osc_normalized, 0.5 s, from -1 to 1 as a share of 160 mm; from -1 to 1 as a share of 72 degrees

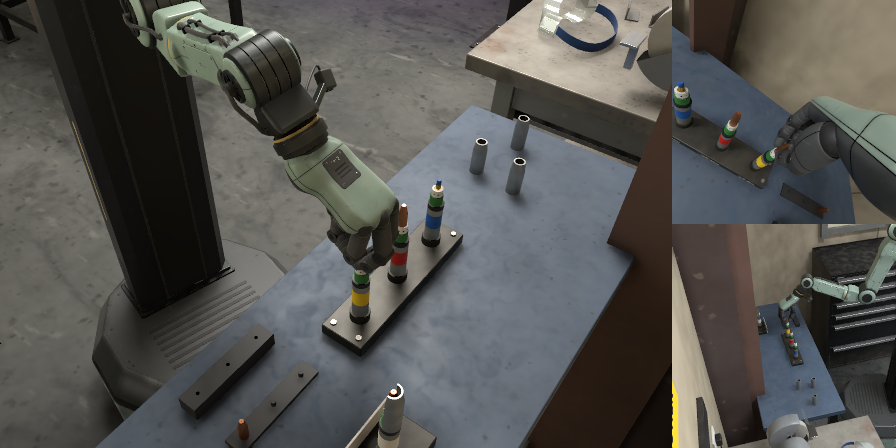R 634 14 155, 0 1 -100, 96 26 0, 0, tips 19 49 147, 31 70 149, 8 65 148, -13 50 68. Base. Camera 1077 -351 767, -57 43 -70, 60 80 0

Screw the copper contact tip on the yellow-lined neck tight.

[-0.004, 0.013, -0.001, 0.000, 0.001, -0.465, 1.00, 0.000, 0.006, -0.001, -0.001, -0.008, 0.000, 0.000, 0.000, 0.000, 0.000, 0.007, -0.006, 0.000, 0.000, 0.000]
